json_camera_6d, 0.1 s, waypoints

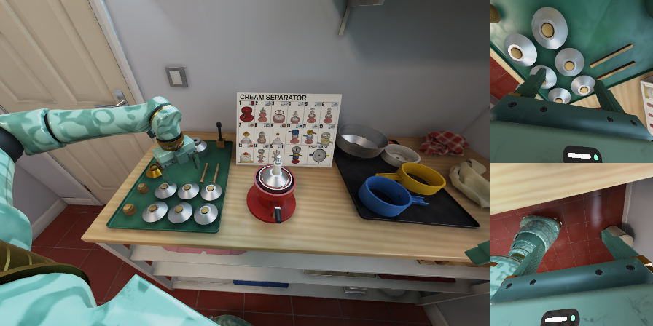R 441 153 265, 0 73 68, 100 1 -1, 110. L -206 36 551, 1 74 68, 71 -48 51, 92. Base. Head 23 43. Camera 508, 0 -73 -68
{"right": {"position": [0.441, 0.153, 0.265], "rotation": [0.021, -0.679, 0.733, 1.000, 0.015, -0.015], "gripper": 0.110}, "left": {"position": [-0.206, 0.036, 0.551], "rotation": [-0.700, -0.480, 0.528, 0.714, -0.478, 0.512], "gripper": 0.092}, "base": [0.000, 0.000, 0.000], "head": [0.396, 0.751]}

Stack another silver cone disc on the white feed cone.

{"right": {"position": [0.441, 0.152, 0.264], "rotation": [0.020, -0.680, 0.733, 1.000, 0.013, -0.015], "gripper": 0.110}, "left": {"position": [-0.262, 0.054, 0.568], "rotation": [-0.672, -0.503, 0.544, 0.741, -0.455, 0.494], "gripper": 0.092}, "base": [0.000, 0.000, -0.001], "head": [0.385, 0.748]}
